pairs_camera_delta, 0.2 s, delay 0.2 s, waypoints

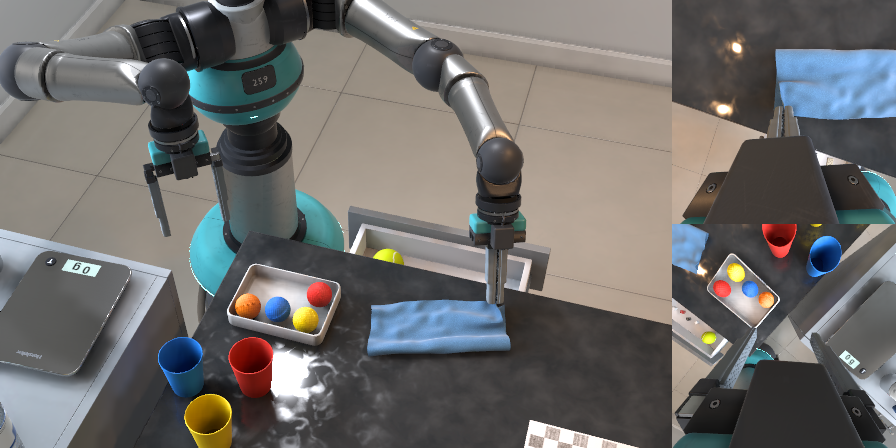R -212 -6 1375, 9 81 59, -95 26 -20, 80. L 256 115 1469, 3 92 38, -100 7 -7, 2. Camera 1923, -3 -69 -72

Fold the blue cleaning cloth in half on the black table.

R: position x=+0 y=-1 z=+0 | L: position x=+6 y=+4 z=-1 rotation rx=+0.3 ry=+0.0 rz=-0.2 grip=-2
